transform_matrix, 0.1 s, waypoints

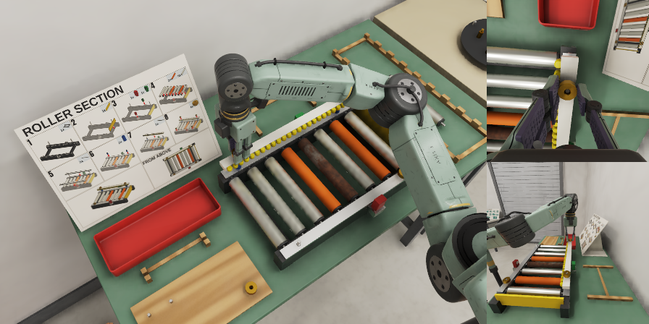R 730 198 993, 0 0 -100, 100 8 0, 26. Base. Camera 236 486 1815, 46 -29 -84, -55 -84 -2
matrix: -0.080 0.997 0.000 0.730 0.997 0.080 0.000 0.198 0.000 0.000 -1.000 0.993; gripper: 0.026
base: 0.000 0.000 0.000

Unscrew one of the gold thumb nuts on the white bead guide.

matrix: -0.650 0.760 0.000 0.729 0.760 0.650 0.000 0.199 0.000 0.000 -1.000 0.993; gripper: 0.016
base: 0.000 0.001 0.000
